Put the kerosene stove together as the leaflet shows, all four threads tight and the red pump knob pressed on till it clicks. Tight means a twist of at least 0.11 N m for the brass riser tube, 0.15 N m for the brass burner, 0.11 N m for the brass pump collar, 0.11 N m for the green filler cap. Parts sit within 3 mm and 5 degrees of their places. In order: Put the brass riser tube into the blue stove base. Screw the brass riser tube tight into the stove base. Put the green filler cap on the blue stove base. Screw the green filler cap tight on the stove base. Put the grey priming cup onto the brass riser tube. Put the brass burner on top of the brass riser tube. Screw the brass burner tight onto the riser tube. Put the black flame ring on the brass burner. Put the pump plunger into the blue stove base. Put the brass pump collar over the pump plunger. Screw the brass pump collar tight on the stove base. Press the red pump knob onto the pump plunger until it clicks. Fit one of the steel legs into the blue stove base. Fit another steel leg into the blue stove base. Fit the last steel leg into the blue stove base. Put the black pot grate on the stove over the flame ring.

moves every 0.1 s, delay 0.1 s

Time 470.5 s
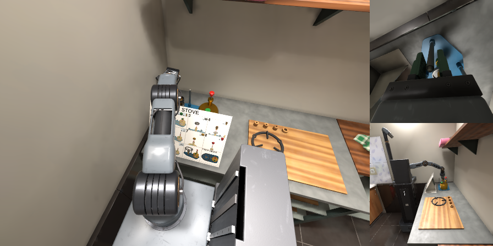C552 R475675441482598510546500589028e484597356 E425552

R501480500
R502477500
R501478501
R500481501
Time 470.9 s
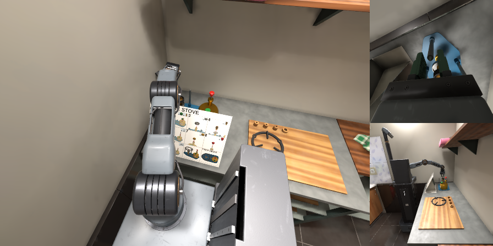C552 R476666441482598510546500589028e484591355 E425552

R500485500
R500490499
R500496500
hold
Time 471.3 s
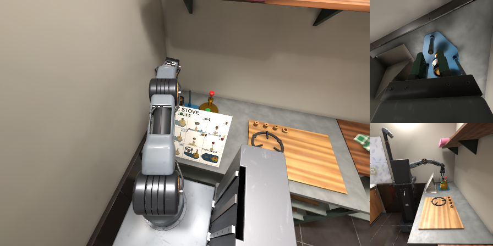C552 R476662441482598510546500589028e484589355 E425552

R500500500
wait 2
R506492498500499500500
R512484495499498500500
R516479492499497499500
